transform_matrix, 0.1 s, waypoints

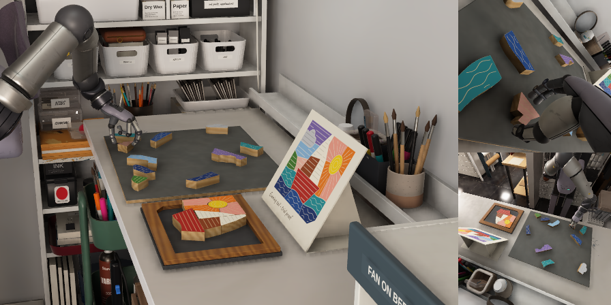R 399 132 36, 0 0 -100, 91 -41 0, 44, tips 13 11 105, 20 67 105, 6 67 105, -9 34 55. Base. Camera 120 -1856 675, 27 91 -32, 96 -28 0
matrix: 0.415 0.910 0.001 0.399 0.910 -0.415 -0.001 0.132 -0.001 0.001 -1.000 0.036; gripper: 0.044; thumb: 0.013 0.011 0.105; index: 0.020 0.067 0.105; middle: 0.006 0.067 0.105; ring: -0.009 0.034 0.055
base: 0.000 0.000 0.000

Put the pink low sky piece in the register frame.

matrix: 0.419 0.908 -0.003 0.400 0.908 -0.419 -0.001 0.131 -0.002 -0.002 -1.000 0.030; thumb: 0.013 0.010 0.105; middle: 0.006 0.068 0.105
base: 0.000 -0.001 0.000
